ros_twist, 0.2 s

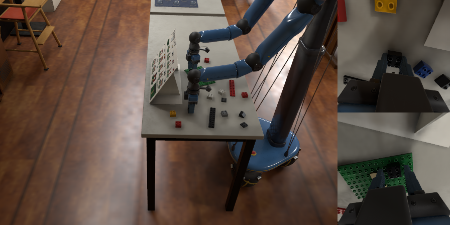R 558 -74 37, 0 0 -100, 39 -92 0, 46. L 588 294 21, 0 0 -100, 2 -100 0, 30. Base. Camera 777 1620 1203, -4 -74 -67, -100 2 4

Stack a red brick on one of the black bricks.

right_twist: {linear: {x: 0.003, y: -0.045, z: 0.117}, angular: {x: 0.02, y: -0.02, z: 0.02}}
right_gripper: {position: 0.046}
left_twist: {linear: {x: 0.000, y: 0.000, z: 0.000}, angular: {x: 0.00, y: 0.00, z: 0.00}}
left_gripper: {position: 0.000}
cmd_vel: {linear: {x: 0.000, y: 0.000}, angular: {z: 0.00}}
